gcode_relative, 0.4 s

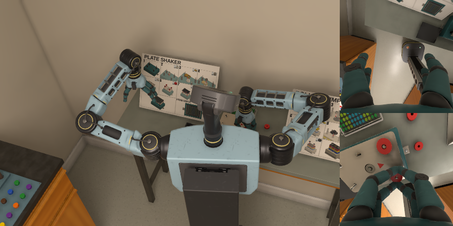R 401 -113 103, 0 0 -100, -55 -83 0, 0, tips 19 -1 129, 19 6 132, -19 3 131, -19 -3 129. L 379 347 345, 0 0 -100, 0 -100 0, 112, tips 19 66 131, 19 -66 131, -19 -66 131, -19 66 131. Base. Camera -830 -96 1638, 64 17 -75, 12 -99 -12

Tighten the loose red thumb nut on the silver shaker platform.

T1 G91 G1 X-0.8 Y-0.4 Z-1.0 A0.0 B0.0 C-49.8 S0.0
